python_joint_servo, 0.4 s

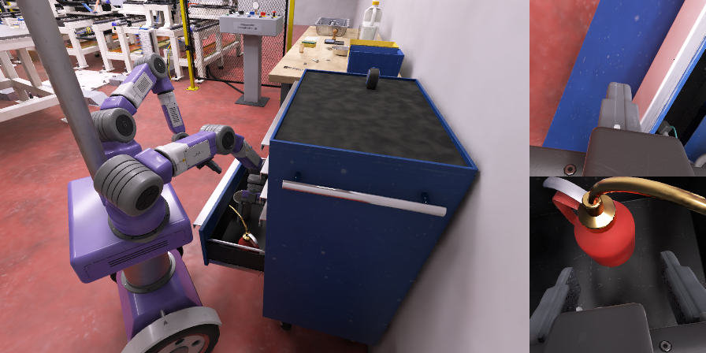R joints -29 99 -29 56 -2 76 160, 406 -58 114, -46 -48 -74, -73 68 1, 80. L joints 44 51 6 128 -37 -33 54, 409 256 178, 61 -28 -74, 67 -32 67, 0. Torso joints 10. Camera 32 -766 925, 43 69 -59, 86 -51 2
right.servo_j([-0.512, 1.721, -0.499, 0.972, -0.036, 1.325, 2.796])
right.gripper.move(0.080)
left.servo_j([0.776, 0.882, 0.105, 2.240, -0.653, -0.583, 0.942])
left.gripper.move(0.000)
torso.move(0.010)

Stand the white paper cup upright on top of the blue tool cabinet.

right.servo_j([-0.554, 1.604, -0.433, 0.916, 0.047, 1.303, 2.808])
right.gripper.move(0.033)
